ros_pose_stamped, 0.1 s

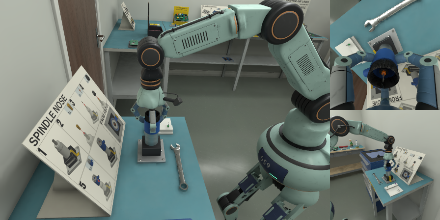R 544 -150 128, -5 0 -100, 96 29 -5, 47, tips 0 -34 138, 27 16 134, -25 15 132. Camera 735 379 553, -34 -77 -54, -93 37 7
pose: {position: {x: 0.5442, y: -0.1495, z: 0.1282}, orientation: {x: -0.598, y: -0.801, z: 0.016, w: 0.020}}
gripper: {position: 0.0469}
thumb: {thumb_x: 0.0000, thumb_y: -0.0336, thumb_z: 0.1379}
index: {index_x: 0.0274, index_y: 0.0155, index_z: 0.1338}
middle: {middle_x: -0.0253, middle_y: 0.0148, middle_z: 0.1324}

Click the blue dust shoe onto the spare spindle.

pose: {position: {x: 0.5441, y: -0.1493, z: 0.1300}, orientation: {x: -0.599, y: -0.800, z: 0.014, w: 0.019}}
gripper: {position: 0.0332}
thumb: {thumb_x: 0.0000, thumb_y: -0.0316, thumb_z: 0.1379}
index: {index_x: 0.0239, index_y: 0.0135, index_z: 0.1334}
middle: {middle_x: -0.0228, middle_y: 0.0133, middle_z: 0.1314}
